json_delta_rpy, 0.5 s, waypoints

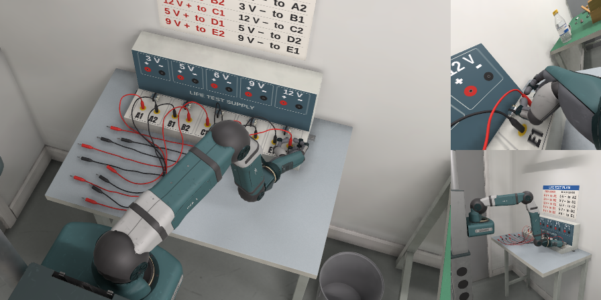R 694 -209 75, 93 28 -22, 28 -96 0, 4, tips 18 33 106, 19 59 108, 7 45 63. Base. Camera -316 -374 1517, 52 20 -83, 36 -93 0

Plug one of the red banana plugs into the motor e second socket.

{"arm": {"position": {"x": 1.4, "y": 0.9, "z": 4.3}, "rotation": {"roll": 0.0, "pitch": -0.1, "yaw": -0.1}, "grip": 0.01, "thumb": {"thumb_x": 0.0, "thumb_y": 4.0, "thumb_z": 0.0}, "index": {"index_x": 0.9, "index_y": -7.5, "index_z": 0.3}, "middle": {"middle_x": 0.0, "middle_y": -1.0, "middle_z": 12.0}}, "base": {"forward": 0.0, "left": 0.0, "turn_left": 0.1}}
